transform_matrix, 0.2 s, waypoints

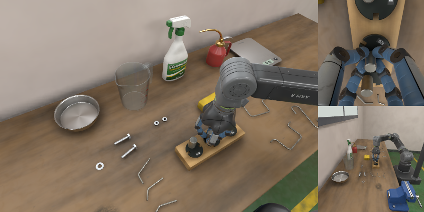R 387 11 56, 0 0 -100, -71 71 0, 15, tips 0 -15 147, 14 0 148, 0 15 148, -16 0 147. Camera 202 355 620, 51 -37 -78, -53 -85 5
matrix: -0.708 -0.706 0.001 0.387 -0.706 0.708 -0.002 0.011 0.001 -0.002 -1.000 0.056; gripper: 0.015; thumb: 0.000 -0.015 0.147; index: 0.014 0.000 0.148; middle: 0.000 0.015 0.148; ring: -0.016 0.000 0.147

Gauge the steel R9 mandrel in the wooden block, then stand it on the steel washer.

matrix: -0.708 -0.706 0.001 0.387 -0.706 0.708 -0.003 0.011 0.001 -0.002 -1.000 0.055; gripper: 0.000; thumb: 0.000 -0.001 0.139; index: -0.007 0.000 0.134; middle: 0.000 -0.009 0.134; ring: 0.004 0.000 0.135
